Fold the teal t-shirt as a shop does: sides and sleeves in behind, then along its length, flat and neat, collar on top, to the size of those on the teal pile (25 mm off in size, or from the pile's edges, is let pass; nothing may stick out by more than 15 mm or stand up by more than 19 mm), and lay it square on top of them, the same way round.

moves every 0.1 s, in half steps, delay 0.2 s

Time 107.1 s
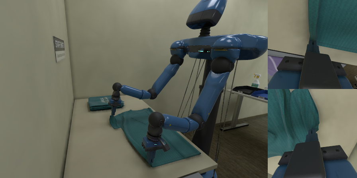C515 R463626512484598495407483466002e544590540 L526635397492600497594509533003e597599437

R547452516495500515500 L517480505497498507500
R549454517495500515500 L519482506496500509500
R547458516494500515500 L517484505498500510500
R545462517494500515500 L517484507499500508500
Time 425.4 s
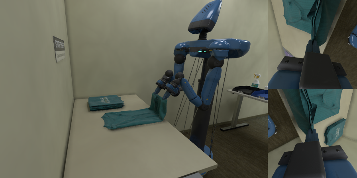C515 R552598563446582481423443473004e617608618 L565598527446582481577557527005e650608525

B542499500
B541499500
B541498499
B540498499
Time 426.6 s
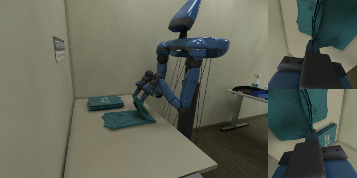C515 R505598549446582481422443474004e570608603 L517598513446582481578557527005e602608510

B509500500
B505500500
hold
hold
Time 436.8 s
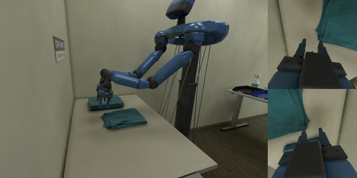C515 R436602523484599494407483467044e512552570 L449602487484598494593517533044e538554499

hold
hold
hold
hold
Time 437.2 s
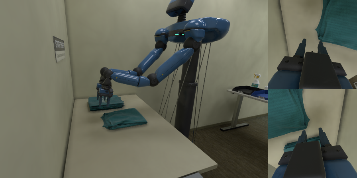C515 R436600523484599494407483467044e512549571 L449600487484598494593517533044e538550499

B496500500
B483500501
B468500502
L512490503 B457500503
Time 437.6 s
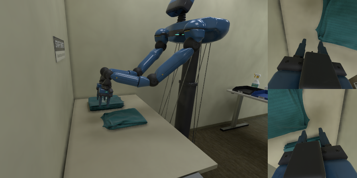C515 R436600523484599494407483467044e512549571 L449600487484598494593517533044e538550499

B456499502
B462499502
B476500502
hold
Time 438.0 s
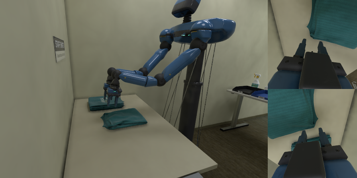C515 R453600528484599494407483466044e528549576 L466599492484598494593517534044e555550505

hold
hold
R498502499500500500500
hold
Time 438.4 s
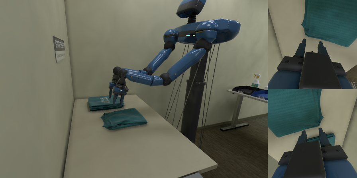C515 R459599529484599494408483466044e534549578 L472599494483598494592518534044e561551506

hold
hold
hold
L493506497
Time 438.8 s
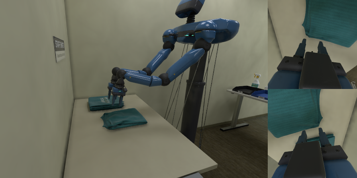C515 R459599529484598494408483466044e534549577 L472599494483598494592518534044e560550506

hold
R506500502 L506498502 B500500500
R520498509 L518498508
R531502514 L529502513499500502504
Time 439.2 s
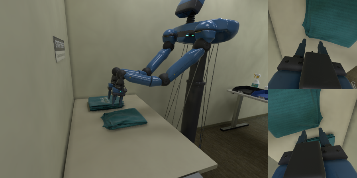C515 R458600529484599494408483466044e534549577 L471600493484599494592517534044e560550506

R535506515499500502500 L534506517
R535510515499500502505 L538510519
R539512517 L540514518
R542514518 L546516520499500502500
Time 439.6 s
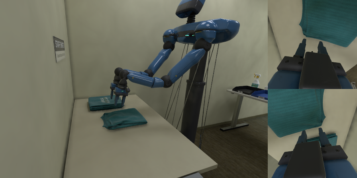C515 R464601532483598494408482466044e539554580 L477600496483598493592518534044e565555508

R550516522 L550516522
R553518523499502502500 L553516523
R555518524 L554520526500502500500
R557520525499500502500 L554524526
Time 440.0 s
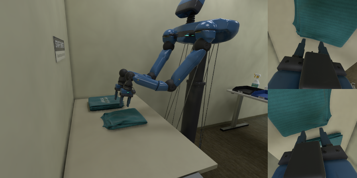C515 R473604536483598494408482466049e547562585 L487604500482598493592519534048e576563510

R558522523 L553528523501500503500
R557526520 L555528524501500503504
R558526521 L557526525501500498500
R560526522501500498504 L556526522
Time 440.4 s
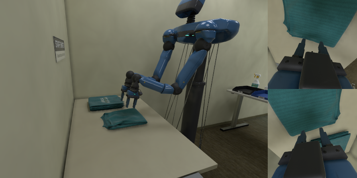C515 R486608541481598493408480467049e559570592 L499609506481598493592521533048e588570512

R558530521502500496500 L556528522502500496500
R555532519502500496500 L555532519
R553534519502500496500 L552534516502500496500
R549534517502500496500 L548534514502500496500
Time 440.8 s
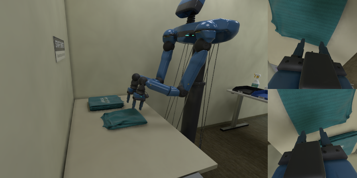C515 R499615546482598493408481467049e570575599 L512615511482598494592519533052e600575514

R542534514502500496500 L542534514502500496500
R534534513502500496500 L535534511502500496500
R528534510502500496500 L529534508
R523534508502500496503 L524532506502500496500
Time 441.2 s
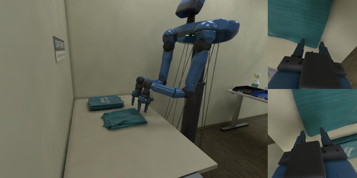C515 R510622549484599495407484466053e578577605 L522623514484599495593517534052e611577514

R515530506 L518528503
R511522505 L511522500
R506510501500500500496 L506512501
R502502501
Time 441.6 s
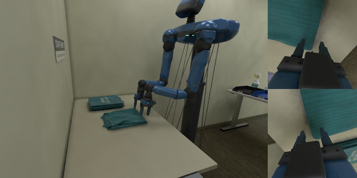C515 R515630551487599496407486466056e581578608 L528630516487599496593514534052e615578514

hold
hold
hold
hold
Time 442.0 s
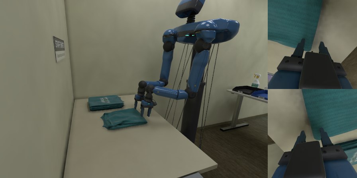C515 R516631552487599496407486466052e582578608 L529632516487599496593514534052e616578514

R498510499 L497510501500500500504
R496522500500500500505 L495522502
R492528499 L494528499
R491530496 L493528497
R491526496 L491524496
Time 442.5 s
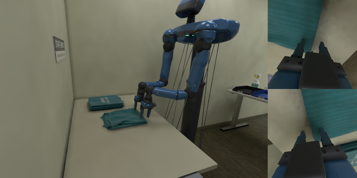C515 R515635552487599496407486466052e582578608 L528635516487599496593514534052e616578514

R493520497500500500504 L493520497
R498514499500500500497 L496514498
R500508500 L498510499
L500504500498500499503
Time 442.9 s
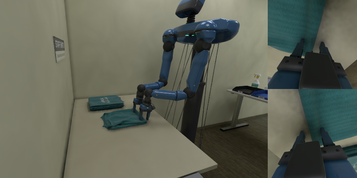C515 R513640551487599496407486466057e580578607 L526640515487599496593514534056e614578514

L500502500498500499503
L500502500500500500503
R500502500501500498494 L500502500503500499493
hold
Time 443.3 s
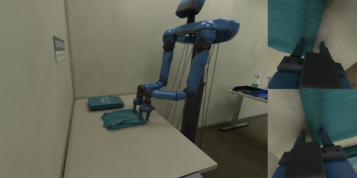C515 R513641551487599496407486466054e580578607 L526641515487599495593514534056e613578514

L502502501500500500500
hold
R500500500500500500495 L502502501500500500494
R498500499499500502500 L498502499
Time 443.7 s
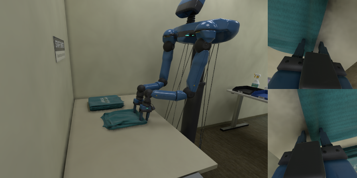C515 R513641551487599496407486466048e580578607 L526641515486599496593514534049e614578514

R496502500499500502494 L496502498500500500495
R494502499499500502500 L496502500499500502500
R494502498498500504495 L496502500498500504494
R494500498498500504500 L494502498498500504500
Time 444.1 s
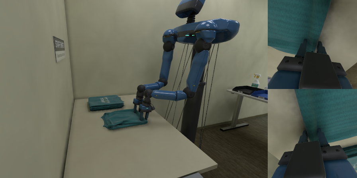C515 R513641551486599495407485466037e580578607 L525641515486599495593515534038e613578514

R494500499498500504494 L496504498498500504494
R492502499498500506500 L494504498498500506500
R493504497498500506494 L494504498498500506495
R494502498498500506500 L494502498498500506500
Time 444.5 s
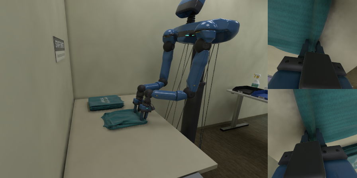C515 R511641550483598494408482467027e580578607 L524641515482598494592519533026e614578514

R494504499498500506495 L494504498498500506493
R493504497498500506500 L493504497498500506500
R493504497499500506493 L494506498498502506494
R493504497499500508500 L494506498498502506500
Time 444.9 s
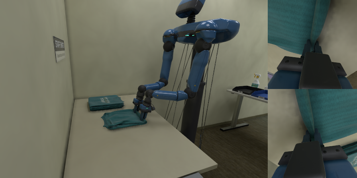C515 R510641550478597492409477467017e582578608 L523641514477597492591524533017e615578514

R493504497497500507494 L494508498498500506495
R493504497497500507500 L494508498499500508500
R492508499497500507495 L494510498499500508495
R493508497498500506495 L494510498498500506495
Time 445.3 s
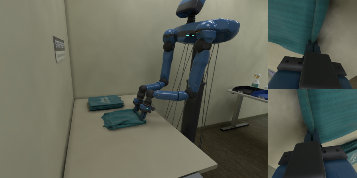C515 R509640549473596490410471468010e583578609 L522640514472595490590530532009e617578514

R494508498500500504500 L496510498498500504500
hold
R496506500500500500500
hold
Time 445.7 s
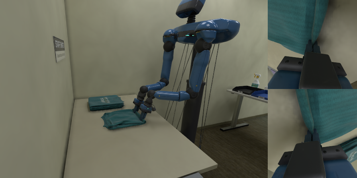C515 R508641549468594489411466468008e584578610 L521640514467594489588534532008e619578514

R496508500500500500500 L499510497
hold
hold
hold
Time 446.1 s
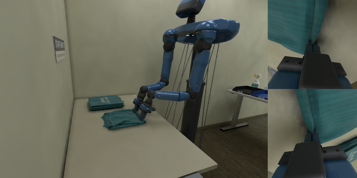C515 R508641549467594488412465468008e584578610 L521640514467594489588535532008e619578514

R499500502 L499502497498500499500
R501492503500500500500 L501494498
R503488503 L503488499
R504482502499500502500 L504480500499500502500
R506474502 L506476502498500504500
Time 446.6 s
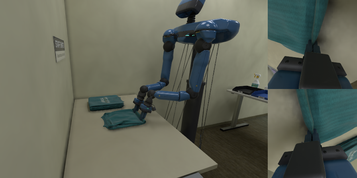C515 R508640549467594488412465468008e585578611 L521640514467594489588535531008e620578514

R507468503498500504500 L506472502498500504500
R506468502 L506470502498500504500
R506468501500500504500 L506470502498500504500
R508466501500500504500 L506468501498500506500
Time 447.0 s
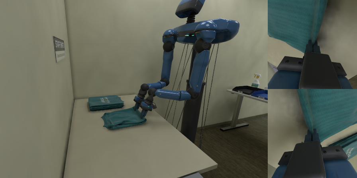C515 R509634550466593487412464469007e587578613 L522635514466593488588536531008e622578514

R508464501498500504500 L506464501498500506500
R508462501498500506500 L508462501498500506500
R507462503498500506500 L509460504498500506500
R509462504498500506500 L509460504498500506500
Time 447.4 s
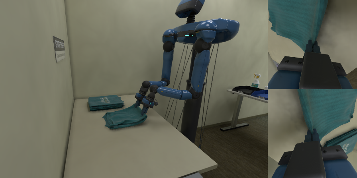C515 R511627550463592487413461469007e589579614 L523627514463592487587540531008e625579514

R509462504499500506500 L507460503499500506500
R507460503499500506500 L507460503499500506500
R506458502497500507500 L507458503497500507500
R507460503498500506500 L507458503497498507500
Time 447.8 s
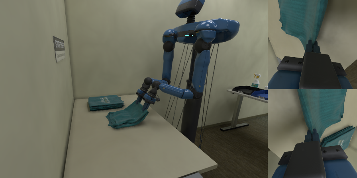C515 R513618551459590486415457470007e591579617 L525618515459590486585544530008e628579514

R508460501498500506500 L507458503498498506500
R508458501498500506500 L507460503498500506500
R507458503498500506500 L506460502498500506500
R507460503499500506500 L506460502498500504500
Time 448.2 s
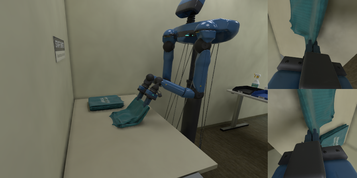C515 R514609551455588484417452470007e592578618 L527609516455588484582548530008e630578513

R506462502 L507462503498500504500
R506464502498500504500 L508464501498500506500
R506462502498500506500 L506464501498500506500
R506464502498500506500 L506464501498500504500
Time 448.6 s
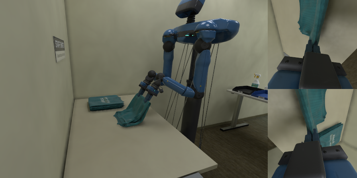C515 R516600552452586483419449471007e592578619 L529600516452586483581551529007e630578513

R503468503498500504500 L506466502498500504500
R503470503498500504500 L504470502498500504500
R504468502498500504500 L503472499498500504500
R504472500500500504500 L504474500498500504500
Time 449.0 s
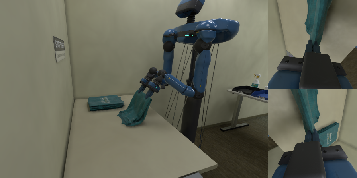C515 R517592552449584482421446472007e592578618 L530592517449584482579554529007e630578513

R504476500 L504476502498500504500
R504480502499500502500 L504480502498500504500
R501484503498500504500 L501482503
R499490502 L499490502499500502500
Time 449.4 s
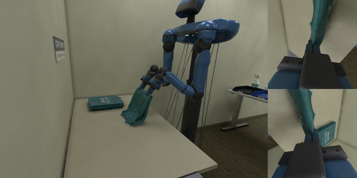C515 R518586553447583482422444472007e591578618 L531586517447583481578556528007e629578513

hold
hold
hold
hold
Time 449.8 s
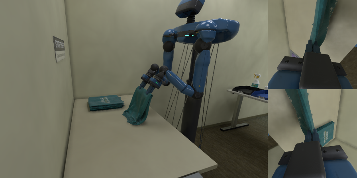C515 R518584553446582481423443472007e591578617 L531584517446582481577557528007e629578513

hold
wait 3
R500496500 L500494500
R502484501e500486500 L502484501e500486500
R502470501e502468501 L502470501e503468499
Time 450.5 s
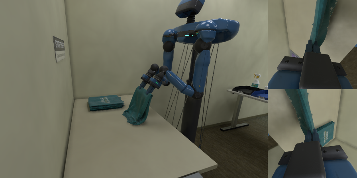C515 R518584553446582481423443472007e591578617 L531584517446582481577557528007e629578513

R500458500e500458500 L500458500e500458500
R500448500e496458494 L500448500e495458502
R500448500e496460494 L501450498e495460502
R500458500e498460499 L501458498e500460500
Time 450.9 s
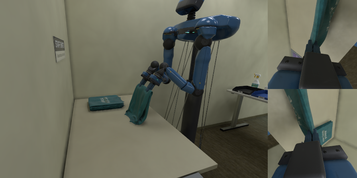C515 R518576553446582481423443472007e591573617 L531576517446582481577557528007e628573513

R500462500e501460503 L500462500e503460499
R500460500e502460501 L500460500e503460499
R502460501e502460501 L502460501e502460501
R502460501e500460500 L502460501e500460500
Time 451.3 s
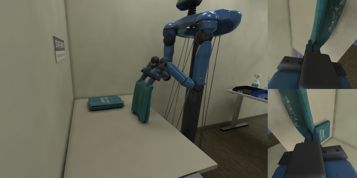C515 R518566553446582481423443472007e590564616 L531567517446582481577557528007e628564513

R500462500e500460500 L500462500e502460501
R500470500e504460506 L500470500e507460499
R500484500e506472507 L500484500e510472498
hold
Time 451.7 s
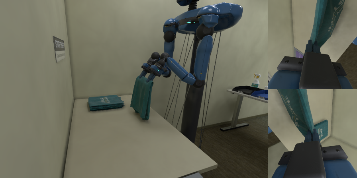C515 R518558553446582481423443472007e590555616 L531558517446582481577557528007e628555513

hold
hold
hold
hold
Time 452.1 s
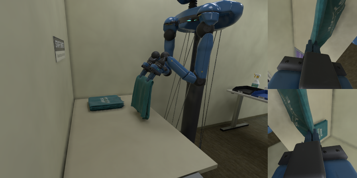C515 R518557553446582481423443472007e591551617 L531557517446582481577557528007e629551513

hold
hold
hold
hold
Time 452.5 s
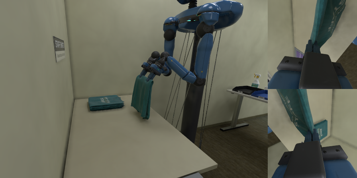C515 R518557553446582481423443472007e591552617 L531557517446582481577557528007e629552513

hold
hold
B499496499
B499489498
B499480496
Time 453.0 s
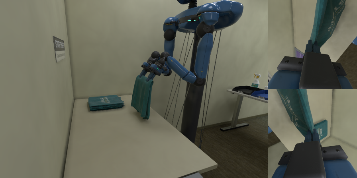C515 R518557553446582481423443472007e591552617 L531557517446582481577557528007e629552513

B498471494
B497464492
B497458491
B497453490
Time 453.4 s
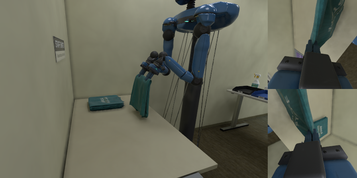C515 R515557563446582482422443473007e589552626 L528557528446582482577557527007e626552521

B496451489
B496450489
B496450489
B496452490
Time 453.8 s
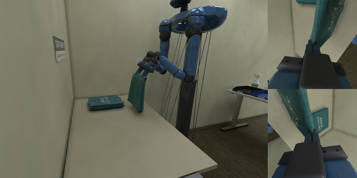C515 R509557589445582484422443476007e586552647 L520557552445582483578557524007e619552541

B496457490
B497462491
B498468493
B498476495
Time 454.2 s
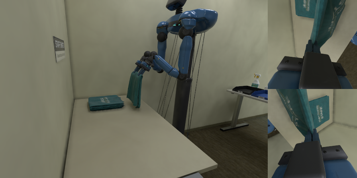C515 R505557613445582485421443479007e583552668 L515557576445582485579557521007e613552562

B499485497
B500493499
hold
hold
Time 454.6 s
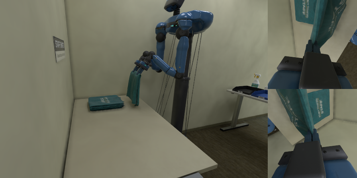C515 R503557624445582486421443480007e582552680 L512557587445582486579557520007e609552573

hold
hold
hold
hold
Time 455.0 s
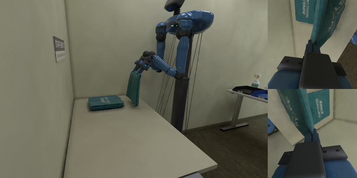C515 R503557622444582486421443479007e581552680 L512557586444582486579557521007e609552573

hold
hold
hold
hold
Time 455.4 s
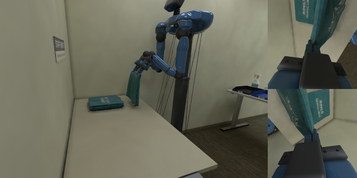C515 R503557623444582486421443479007e581552680 L512557587444582486579557521007e609552573

hold
hold
hold
hold
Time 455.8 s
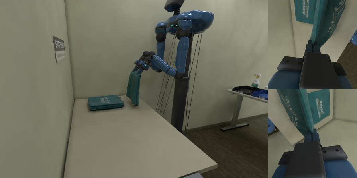C515 R503557623444582486421443479007e581552680 L512557586444582486579557521007e609552573

hold
hold
R498498504 L498500504
R496498509 L498500510
